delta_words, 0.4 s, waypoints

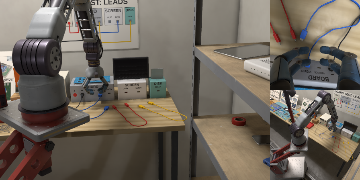R -220 559 1571, 0 100 0, -97 0 -25, 24, tips 18 -20 131, 18 20 130, -18 20 130, -18 -19 130. Base. Camera 1437, -1 33 94, 100 3 0

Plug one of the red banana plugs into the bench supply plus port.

R right 88 down 13 near 41 ccw 9 close 2t500501499i500500501m500499500r500500501 B500500500
